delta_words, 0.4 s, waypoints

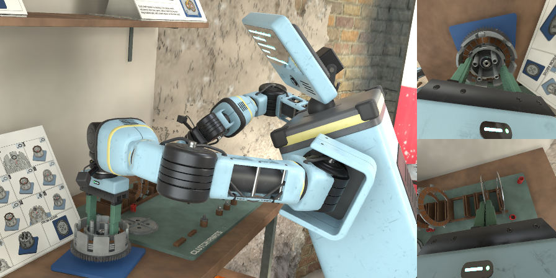R -94 502 1679, -64 71 30, 42 0 91, 1. L -202 508 1173, 0 100 0, -82 0 58, 63. Base. Camera 602, 2 24 97, 100 -9 0

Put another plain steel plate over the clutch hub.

R right 3 up 18 near 1 tipaway 0 close 1 L up 1 open 3 B500500500
